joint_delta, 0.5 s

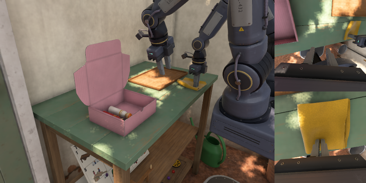R joints -51 51 -38 116 15 30 2, 382 -85 15, 0 -5 -100, 10 -99 5, 4. L joints 2 6 -7 117 3 57 -8, 359 220 177, 2 -37 -93, 5 -93 37, 33. Torso joints 530. Base. Camera -128 836 427, 66 -63 -41, -69 -73 0

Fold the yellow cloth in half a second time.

R513498500504497492490503 L500500500499500500500500
